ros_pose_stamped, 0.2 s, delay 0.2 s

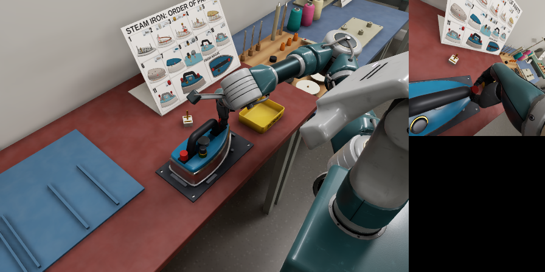R 421 -246 108, 1 -3 -100, 66 -75 3, 8, tips 15 30 124, 16 62 126, 6 45 63, -10 42 56, -22 42 51. Base. Camera 113 308 707, 38 -57 -72, -83 -56 0
pose: {position: {x: 0.4211, y: -0.2457, z: 0.1077}, orientation: {x: 0.936, y: 0.352, z: 0.000, w: 0.014}}
gripper: {position: 0.0079}
thumb: {thumb_x: 0.0152, thumb_y: 0.0305, thumb_z: 0.1245}
index: {index_x: 0.0156, index_y: 0.0617, index_z: 0.1255}
middle: {middle_x: 0.0062, middle_y: 0.0451, middle_z: 0.0627}
ring: {ring_x: -0.0100, ring_y: 0.0425, ring_z: 0.0560}
little: {little_x: -0.0218, little_y: 0.0421, little_z: 0.0508}
base: {forward: 0.0000, left: 0.0000, turn_left: 0.000}

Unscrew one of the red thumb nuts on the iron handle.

pose: {position: {x: 0.4208, y: -0.2461, z: 0.1081}, orientation: {x: 0.880, y: 0.475, z: -0.003, w: 0.014}}
gripper: {position: 0.0000}
thumb: {thumb_x: 0.0159, thumb_y: 0.0403, thumb_z: 0.1220}
index: {index_x: 0.0174, index_y: 0.0518, index_z: 0.1225}
middle: {middle_x: 0.0062, middle_y: 0.0452, middle_z: 0.0627}
ring: {ring_x: -0.0102, ring_y: 0.0428, ring_z: 0.0559}
little: {little_x: -0.0211, little_y: 0.0414, little_z: 0.0508}
base: {forward: -0.0001, left: 0.0000, turn_left: 0.000}
